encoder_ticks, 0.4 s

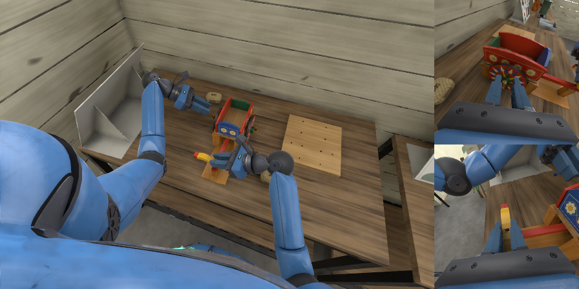R joints -28 7 115 49 -84 133, 412 152 110, 4 87 -50, 100 -4 0, 19. L joints 27 34 76 64 -110 103, 617 272 126, 23 -84 -50, -97 -26 -1, 24. Torso joints 576. Base. Head 21 55. Camera 96 25 691, 53 21 -82, 36 -93 0
1725,2126,3359,2602,1097,3558,19,2350,2437,2917,2780,800,3215,24,576,0,0,2048,2288,2675

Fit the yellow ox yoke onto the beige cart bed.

1727,2130,3348,2600,1100,3553,0,2350,2439,2912,2779,801,3213,24,576,0,0,2048,2287,2675
